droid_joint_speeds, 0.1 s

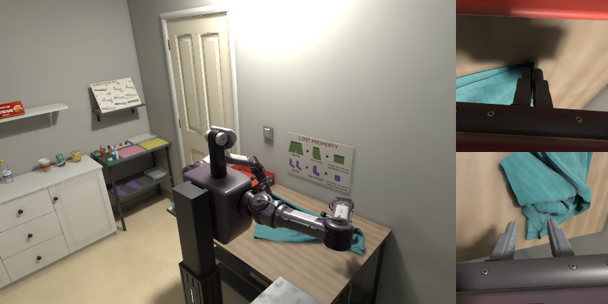R joints 114 86 -126 112 -51 -10 13, 498 -383 115, 46 8 -89, 87 14 47, 39. L joints 88 27 -123 49 -37 32 37, 684 217 30, 21 -38 -90, 98 3 21, 3. Torso joints 723. Base. Camera -697 -884 1100, 63 68 -39, 71 -70 -7

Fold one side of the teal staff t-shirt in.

[-0.30, 0.30, -0.20, 0.27, 0.86, -0.27, -0.55, 0.64, 0.00, -0.01, 0.00, -0.01, 0.00, 0.01, 0.00, 0.95, 0.000, 0.000, 0.000, 0.00]
